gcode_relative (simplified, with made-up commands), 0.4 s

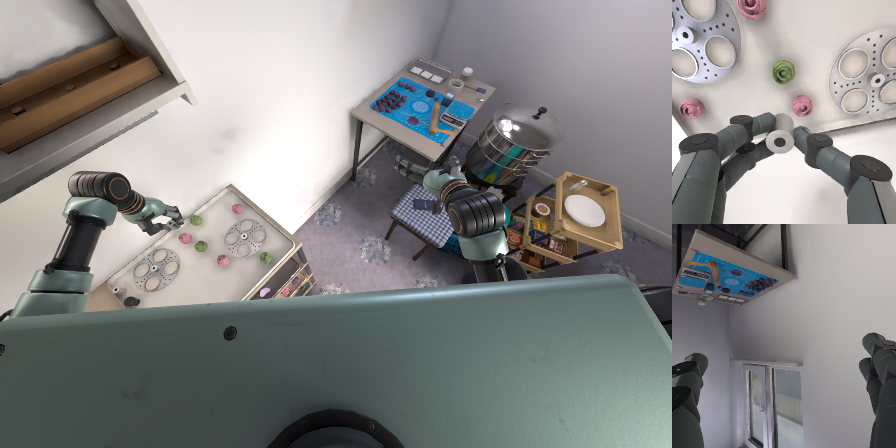R 499 -269 1199, 91 0 -42, 0 100 0, 126, tips 0 -75 146, 12 74 147, -12 74 147. L 452 490 1030, 12 7 -99, -47 88 0, 11, tips 0 14 144, 12 -15 146, -12 -12 146. Base. Camera 113 -3 1658, 43 -3 -90, -7 -100 0

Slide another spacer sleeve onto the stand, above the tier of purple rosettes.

T1 G91 G1 X0.3 Y0.2 Z-0.1
T2 G91 G1 X-6.2 Y-0.3 Z10.9 A0.2 B-0.2 C1.4 S0.0
